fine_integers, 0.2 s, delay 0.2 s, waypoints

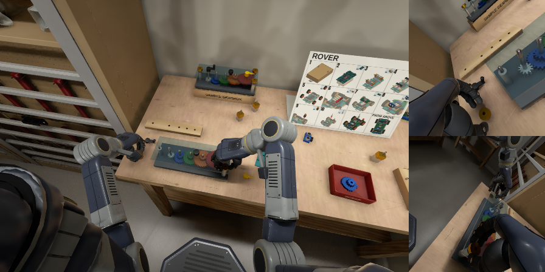R 402 4 85, 0 0 -100, -6 100 0, 17, tips 14 32 124, 24 62 125, 6 64 124, -11 43 55, -22 42 51. L 412 346 33, 0 0 -100, -100 1 0, 34, tips 15 -23 125, 24 -71 125, 6 -72 126, -10 -40 66, -21 -39 60. Base. Head 12 55. Camera 103 16 684, 56 12 -82, 21 -98 0
40150,424,8537,-943,31367,-29,1675,1416,3159,12390,2421,6243,12458,576,6425,12443,-1056,4289,5539,-2225,4172,5073,41201,34560,3330,-22114,22266,20,3374,1496,-2264,12466,2417,-7123,12533,600,-7154,12551,-956,-3994,6574,-2137,-3867,5996,0,0,0,2095,9608

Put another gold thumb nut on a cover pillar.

40090,464,8541,7715,30460,-52,267,1486,4916,11789,2293,5583,12250,545,5378,12002,-977,4234,5554,-2199,4169,5067,41206,34605,3306,-22112,22264,23,3390,1418,-2193,12416,2415,-7129,12530,602,-7134,12574,-958,-3999,6575,-2131,-3865,6000,-24,-22,0,2079,9593
